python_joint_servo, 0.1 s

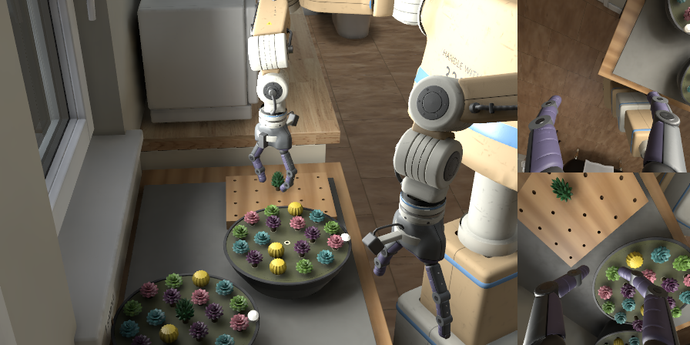R joints 93 51 -113 112 -69 -7 37, 336 -335 158, 1 0 -100, -38 92 0, 43, tips 0 -30 146, 0 30 147. L joints 118 24 -122 96 -68 24 -111, 419 234 299, 0 0 -100, 0 -100 0, 126, tips 0 75 146, 0 -74 147. Torso joints 627. Base. Camera 956 805 982, -39 -76 -53, -88 47 -2
right.servo_j([1.618, 0.890, -1.980, 1.960, -1.202, -0.127, 0.652])
right.gripper.move(0.043)
right.move_thumb(0.000, -0.030, 0.146)
right.move_index(0.000, 0.030, 0.147)
left.servo_j([2.067, 0.417, -2.124, 1.672, -1.187, 0.411, -1.931])
left.gripper.move(0.126)
left.move_thumb(0.000, 0.075, 0.146)
left.move_index(0.000, -0.074, 0.147)
torso.move(0.627)
base.move(0.000, 0.000, 0.000)

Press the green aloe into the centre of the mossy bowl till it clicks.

right.servo_j([1.636, 1.055, -2.004, 2.022, -1.207, -0.137, 0.501])
right.gripper.move(0.044)
